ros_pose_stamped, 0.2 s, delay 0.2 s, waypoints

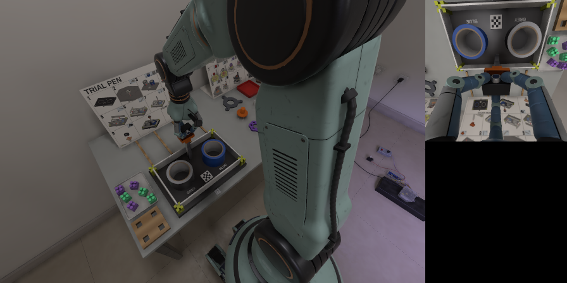R 413 -24 224, 1 -1 -100, 53 85 0, 29, tips 0 -20 145, 17 9 144, -25 14 147. Base. Camera 30 163 710, 46 -38 -80, -63 -78 0
pose: {position: {x: 0.4128, y: -0.0241, z: 0.2243}, orientation: {x: 0.274, y: 0.962, z: -0.002, w: 0.008}}
gripper: {position: 0.0295}
thumb: {thumb_x: 0.0000, thumb_y: -0.0202, thumb_z: 0.1447}
index: {index_x: 0.0175, index_y: 0.0088, index_z: 0.1445}
middle: {middle_x: -0.0250, middle_y: 0.0137, middle_z: 0.1470}
base: {forward: 0.0000, left: 0.0000, turn_left: 0.000}

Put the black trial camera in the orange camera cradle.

pose: {position: {x: 0.4122, y: -0.0234, z: 0.2223}, orientation: {x: 0.268, y: 0.963, z: -0.001, w: 0.007}}
gripper: {position: 0.0144}
thumb: {thumb_x: 0.0000, thumb_y: -0.0172, thumb_z: 0.1437}
index: {index_x: 0.0090, index_y: 0.0110, index_z: 0.1421}
middle: {middle_x: -0.0101, middle_y: 0.0058, middle_z: 0.1415}
base: {forward: -0.0003, left: 0.0004, turn_left: 0.000}
